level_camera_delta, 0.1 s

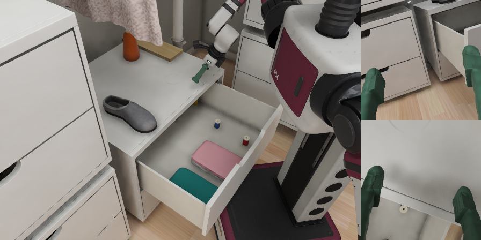R 96 744 994, -39 90 20, 46 0 89, 90. L 130 788 216, -66 7 75, 75 -3 66, 100. Camera 1020, 1 72 69, 100 -1 0

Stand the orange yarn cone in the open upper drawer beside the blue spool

R454492526502501505500 L500500500
